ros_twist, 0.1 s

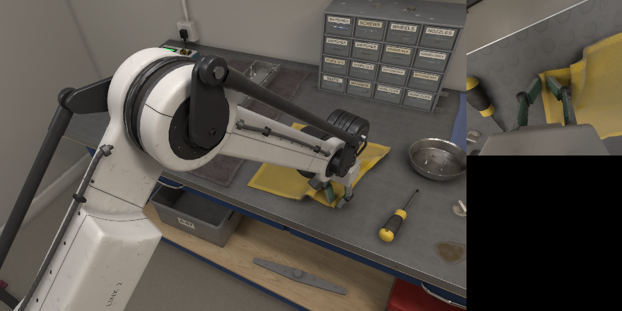R 735 -195 913, 0 0 -100, 18 98 0, 15. Camera 136 -323 1671, 58 43 -69, 50 -86 -11

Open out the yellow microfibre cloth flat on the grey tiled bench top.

twist: {linear: {x: 0.002, y: 0.012, z: -0.003}, angular: {x: 0.02, y: -0.02, z: 0.00}}
gripper: {position: 0.010}
